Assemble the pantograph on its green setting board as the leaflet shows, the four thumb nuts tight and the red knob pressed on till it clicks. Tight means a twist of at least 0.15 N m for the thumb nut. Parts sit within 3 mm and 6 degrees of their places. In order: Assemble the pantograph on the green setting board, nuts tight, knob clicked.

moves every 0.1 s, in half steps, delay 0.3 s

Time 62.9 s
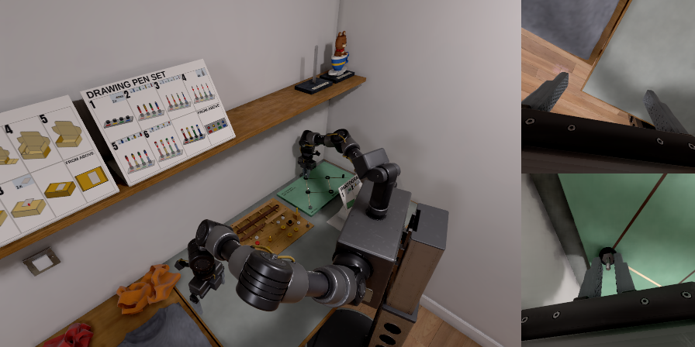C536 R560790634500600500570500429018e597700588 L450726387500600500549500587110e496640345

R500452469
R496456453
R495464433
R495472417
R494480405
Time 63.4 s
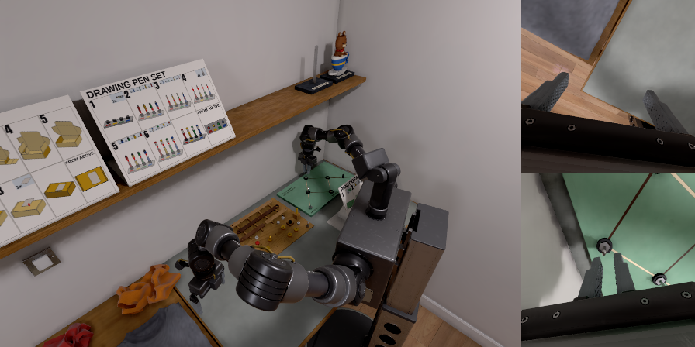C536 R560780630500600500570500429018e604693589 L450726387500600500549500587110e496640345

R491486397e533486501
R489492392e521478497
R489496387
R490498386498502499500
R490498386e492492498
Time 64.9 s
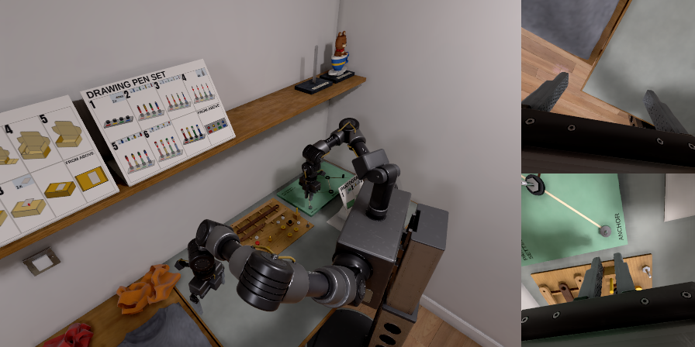C536 R553774554500600501570501428018e597684586 L450725387500600500549500587110e496640346

R494524432
R495528451
R499530470
R499526484
R498520495
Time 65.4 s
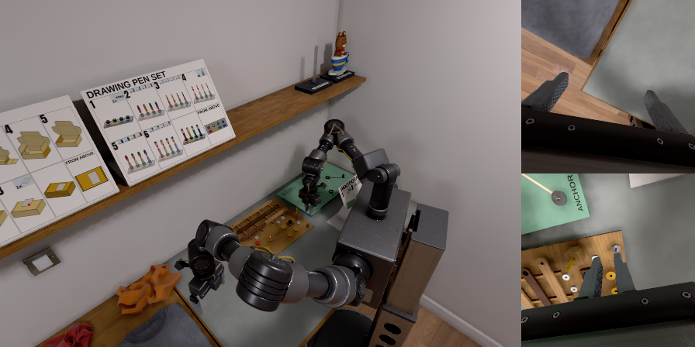C536 R551777533501600500569500428018e579684580 L450726387500600500549500587110e496640346

R499514497
hold
hold
R500500500
hold
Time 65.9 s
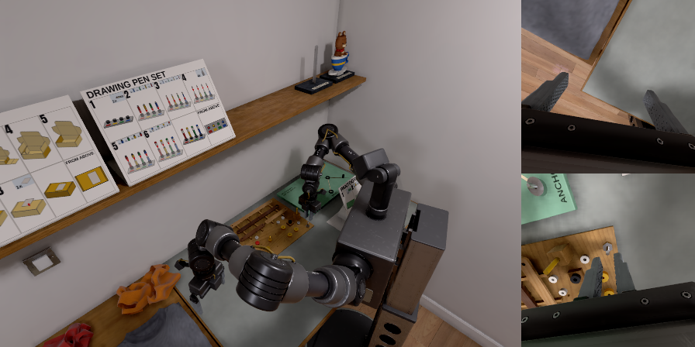C536 R551782530501600500569499428018e576688579 L450726387500600500549500587110e496640345

hold
R500504500
R500510500501500503500
R502518501
R502524501500500500503
R500530500
R500534500500500500500
R500534500502500501496e491522500
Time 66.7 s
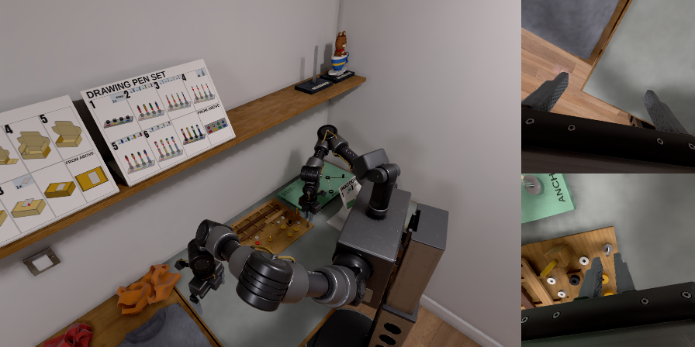C536 R551785530500600500569500428018e575691579 L450726387500600500549500587110e496640345

R500530500
R500522500500500500500
R498514499
hold
hold
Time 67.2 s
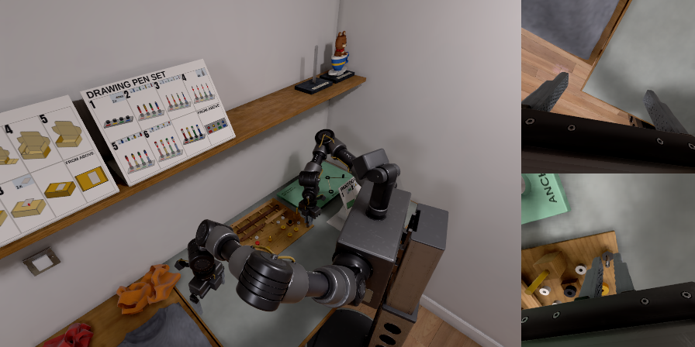C536 R551793530500600501569500428016e573696579 L450726387500600500549500587110e496640346

hold
R500500500500500500484
hold
hold
hold
hold
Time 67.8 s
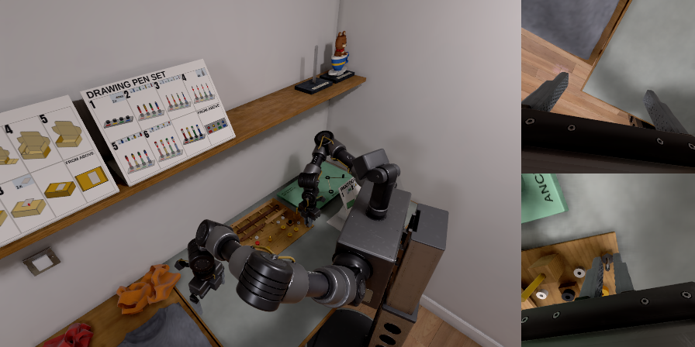C536 R551794530500600500569500428009e573697579 L450726387500600500549500587110e496640346

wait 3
R500494500
R500486500
R500476500
R502466501
R503458508
R506452519500502500500
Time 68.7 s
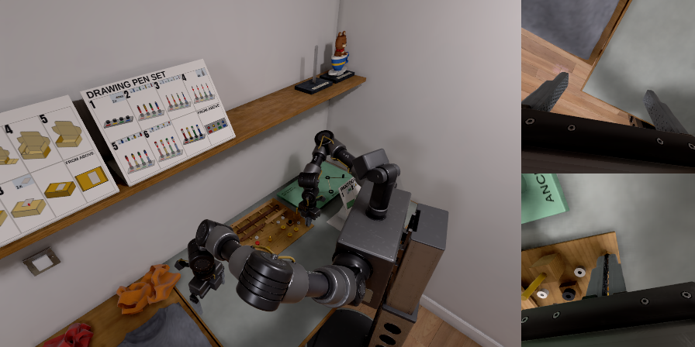C536 R551792530500600500569500428004e574695579 L450726387500600500549500587110e496640346

R511450532500504500500
R513452545500506500500
R519458561500508500500e575468524
R522464572500510500500
R529472581500510500500
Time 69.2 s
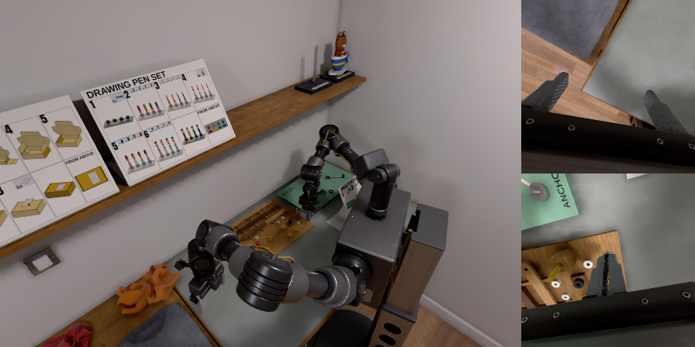C536 R552782535500600500568500427004e583687582 L450726387500600500549500587110e496640346

R535480587500510500500
R540486594501512498500
R543492597501512498500
R548496602501512498500
R547498604502512501500e594518504
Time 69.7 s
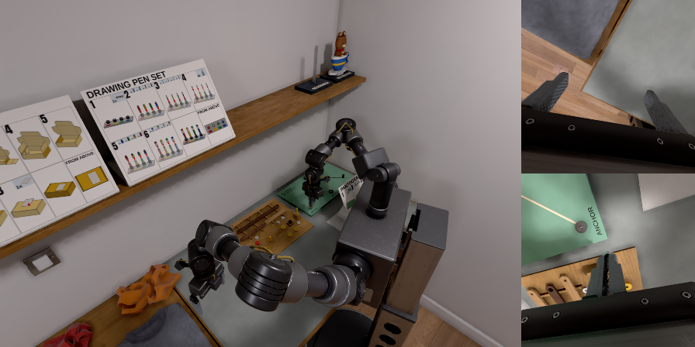C536 R558774553500600499562500421004e607685588 L450726387500600500549500587110e496640345

R547498604502514501500
R548498605502514501500
R547498604503512499500
R547498604503512499500
R546498605503512499500
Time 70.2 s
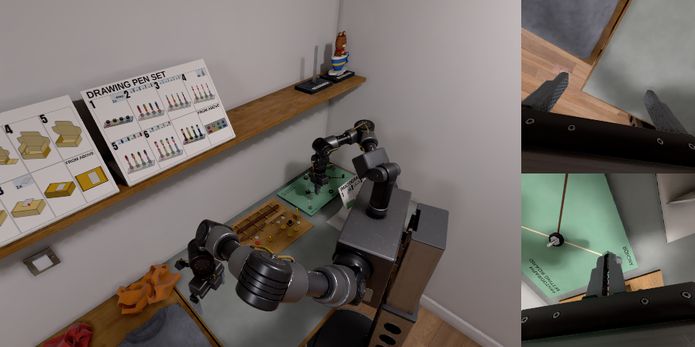C536 R570773578500600499553499415004e629691589 L450726387500600500549500587110e496640345

R546498605502514501500e532506494
R546498605503514499500
R547498604503512499500
R546500601501512498500
R542502595503510499500e490494502
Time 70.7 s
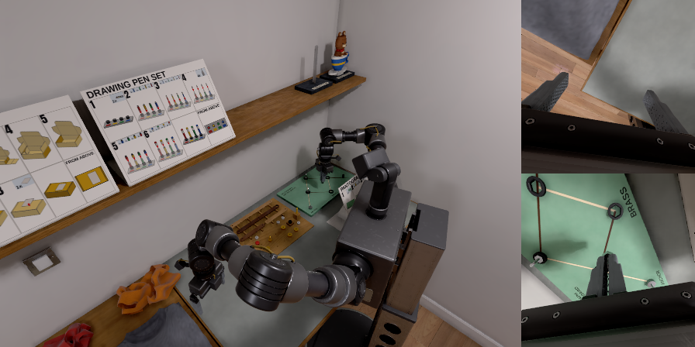C536 R581773603499600499544500410004e639694588 L450726387500600500549500587110e496640345

R536506585503508499500
R530510575
R523520556503504499500
R515524541
R508526524
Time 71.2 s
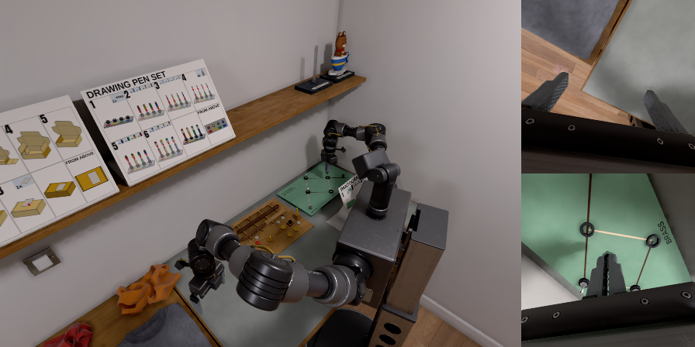C536 R592774626500600499536499407004e636693588 L450725387500600500549500587110e496640345

R503522513
R500516504
R500510500
hold
hold
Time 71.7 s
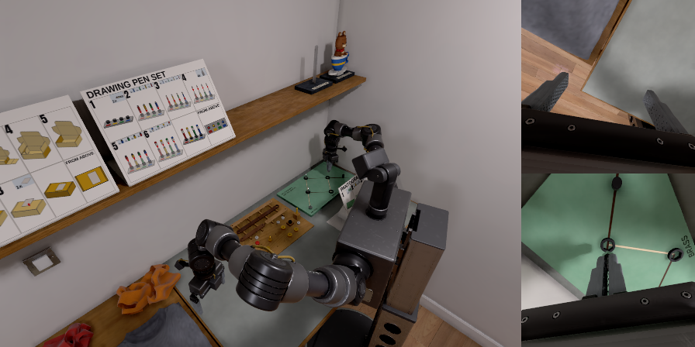C536 R595780633500600500535500406004e633695589 L450726387500600500549500587110e496640345

hold
R498500499
R498502499
R498506499
R500510500
R501512498500498500500
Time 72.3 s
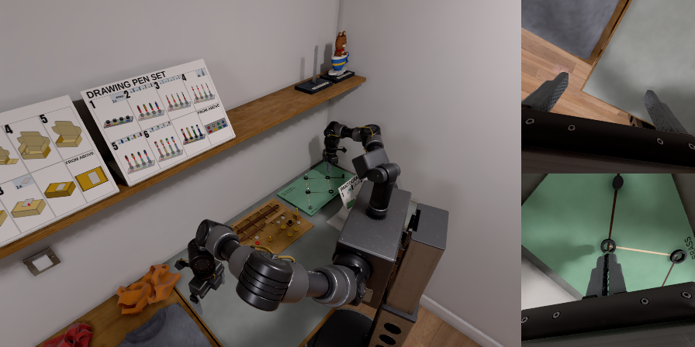C536 R595781633500600500535500406004e633696589 L450726387500600500549500587110e496640345

R501512498
R500512500
R500512500
R500512500
R501512498500498500500
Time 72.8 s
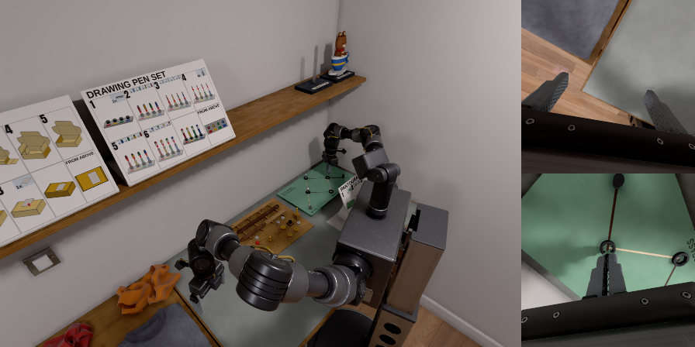C536 R595784633500600500535500406004e633697589 L450726387500600500549500587110e496640345

R501512498
R500512500
R500512500
R500510500
R500508500
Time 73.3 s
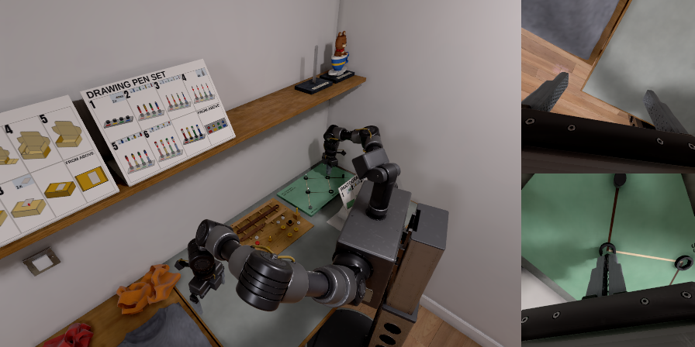C536 R595787633500600500536500407004e633698589 L450726387500600500549500587110e496640345

R500506500
R500506500
R500506500
R500508500
R500508500
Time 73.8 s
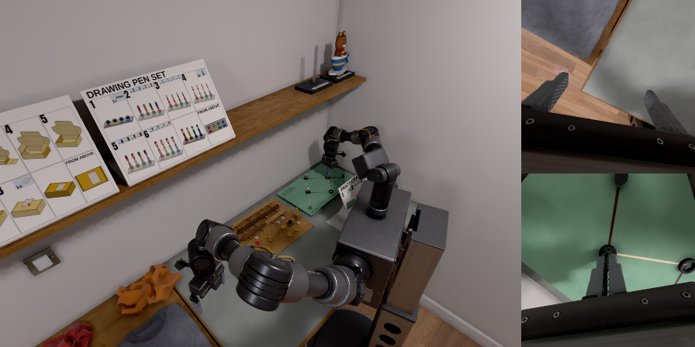C536 R595789633500600500536500407004e632699590 L450726387500600500549500587110e496640345

R500508500
R500506500
R500506500
R500506500
R500506500
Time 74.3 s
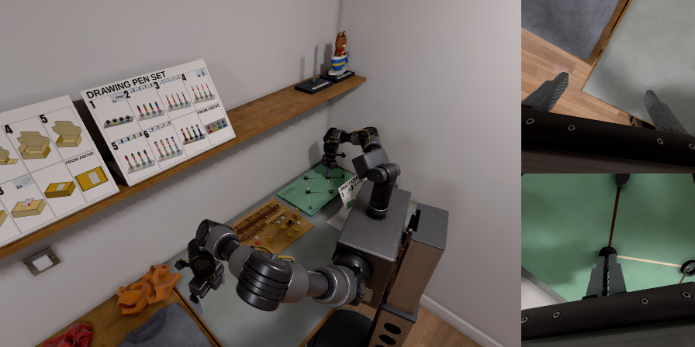C536 R595791633500600500536500407004e632699590 L450726387500600500549500587110e496640345

hold
R500500500
hold
hold
hold
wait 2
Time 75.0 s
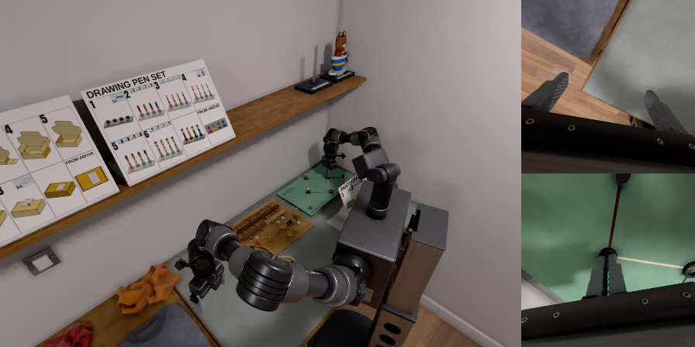C536 R595792633500600500536500407004e632700590 L450726387500600500549500587110e496640345

R500500500500500500514
hold
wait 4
R501494498
R501488498
R500478500
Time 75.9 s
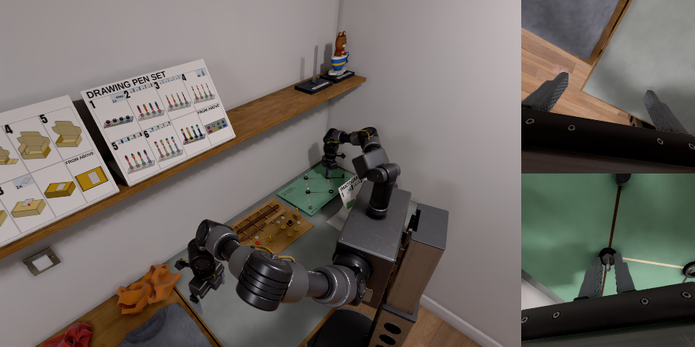C536 R595792633500600500536500407018e632700590 L450726387500600500549500587110e496640345

R498468499
R494458495
R487452485500498500500
R478450473500496500500
R470452462500494500500
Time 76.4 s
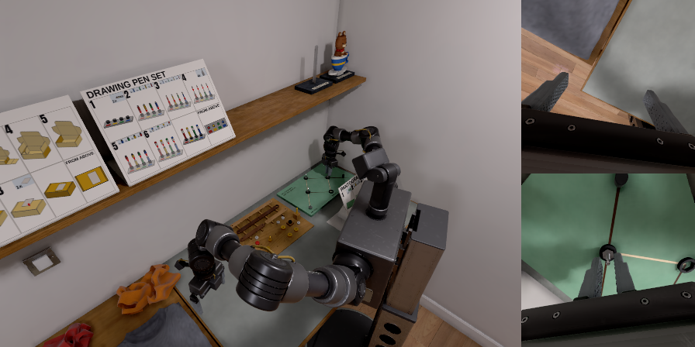C536 R595786633500600500536500407018e633698589 L450726387500600500549500587110e496640345

R457458447498494499500
R450468435498494499500
R441476426498492499500
R437484420500490500500e484484501
R434490413499490502500
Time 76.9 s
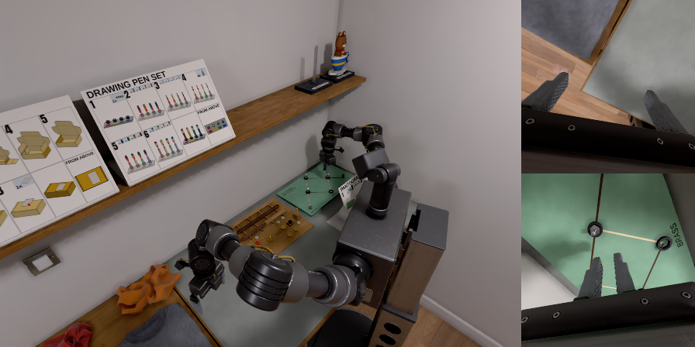C536 R586775623500600500540500408018e634694589 L450726387500600500549500587110e496640345

R433494411499490502500
R432498408497490501500e453474501
R430500407498490499500
R428500406498490499500
R428502406497490501500e432480497
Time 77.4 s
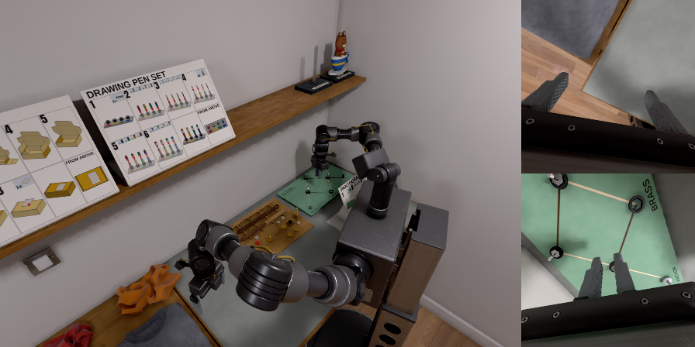C536 R571772602500600501548501412018e628690589 L450726387500600500549500587110e496640345

R430500407497490501500
R432498408499490502500
R432498408500490500500
R432502408498490499500
R432502408498490499500e406484478
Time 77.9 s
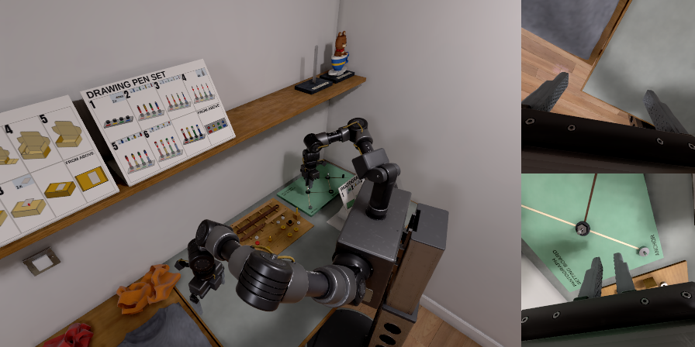C536 R554772580500600500555500416018e611685588 L450726387500600500549500587110e496640345

R430500407499490502500
R432498408499488502500
R432500408499490502500
R432500408498490499500e404492454
R432502408500490500500
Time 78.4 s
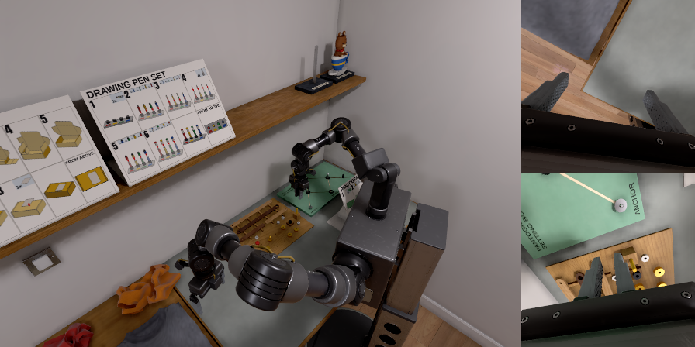C536 R537772557500600500562500421018e588682583 L450726387500600500549500587110e496640345

R432502408500490500500
R432500408499490502500
R431498410497490501500e414496435
R433500411500490500500
R436502414500490500500
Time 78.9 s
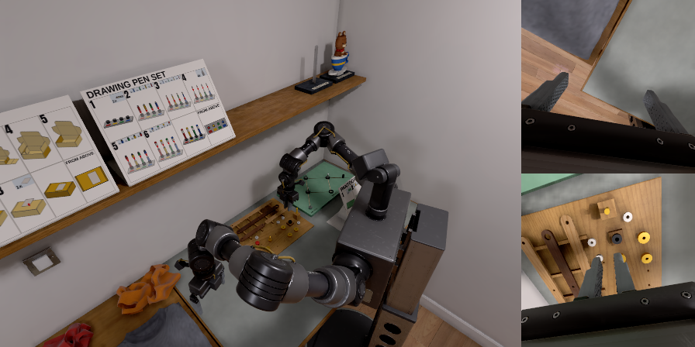C536 R520773535500600500568500427018e565681570 L450726387500600500549500587110e496640346

R440506419500492500500
R447512431499494502500
R456520440
R467526454
R477530466e472518466
